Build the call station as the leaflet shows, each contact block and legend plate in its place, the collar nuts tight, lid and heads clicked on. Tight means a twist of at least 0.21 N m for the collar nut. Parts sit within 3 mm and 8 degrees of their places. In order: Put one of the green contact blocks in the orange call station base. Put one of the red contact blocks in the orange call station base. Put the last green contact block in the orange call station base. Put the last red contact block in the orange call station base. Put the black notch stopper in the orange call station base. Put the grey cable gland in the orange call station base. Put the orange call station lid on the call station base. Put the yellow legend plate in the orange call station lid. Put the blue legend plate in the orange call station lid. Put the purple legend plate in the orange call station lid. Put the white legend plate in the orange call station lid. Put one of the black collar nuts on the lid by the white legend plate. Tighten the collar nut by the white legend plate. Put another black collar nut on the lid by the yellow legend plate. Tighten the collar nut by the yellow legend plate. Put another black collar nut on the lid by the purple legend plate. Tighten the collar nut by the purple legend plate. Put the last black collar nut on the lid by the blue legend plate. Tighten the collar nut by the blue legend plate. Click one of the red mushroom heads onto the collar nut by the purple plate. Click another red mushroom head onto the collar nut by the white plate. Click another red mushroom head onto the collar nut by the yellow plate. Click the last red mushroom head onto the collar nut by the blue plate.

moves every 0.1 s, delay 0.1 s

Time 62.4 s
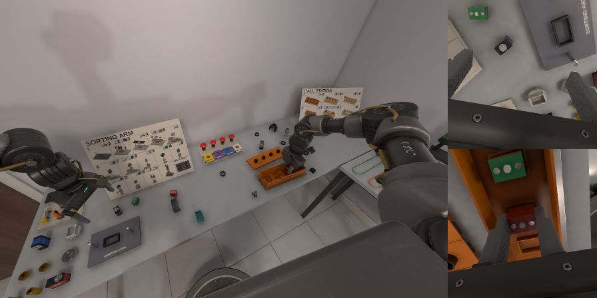C545 R588670379500600500536500407029e613564336 L387639318500600500480500402110e360537274

R500504500
R500505500
R500505500
R500504499
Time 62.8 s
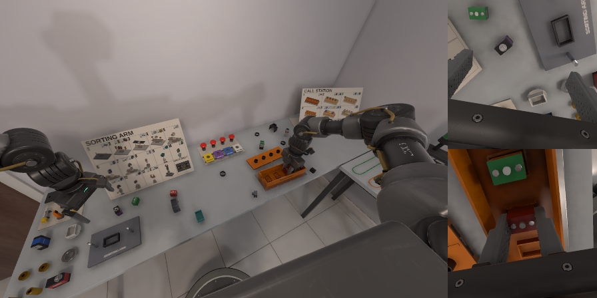C545 R588672379500600500536500407029e612565336 L387639318500600500480500402110e360537274

R500500500
hold
R500500500
hold
